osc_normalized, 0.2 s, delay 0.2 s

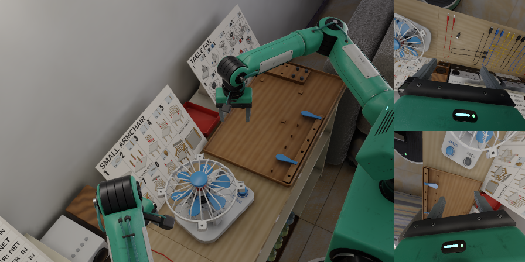R 556 -211 291, 0 0 -100, 92 38 0, 72. L 537 334 429, 0 0 -100, 0 100 0, 110. Base. Camera 140 598 1322, 37 -53 -76, -87 -47 -10

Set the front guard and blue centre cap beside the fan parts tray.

[0.015, 0.272, 0.035, 0.000, -0.003, 0.035, -0.31, -0.001, 0.003, 0.000, 0.000, 0.000, 0.000, -1.00, 0.000, 0.000, 0.000]
